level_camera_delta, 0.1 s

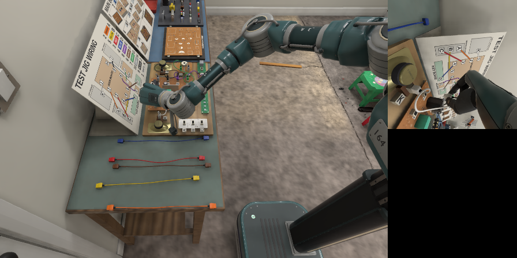R -155 667 628, -10 56 82, -99 -12 -3, 0, tips 16 36 124, 16 55 126, 6 45 63, -11 43 56, -22 42 51. Base. Camera 1550, 1 82 57, 100 -1 0

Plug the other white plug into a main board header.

R502514500501500500500t503517493i503483493m500500500r500500500l501499500
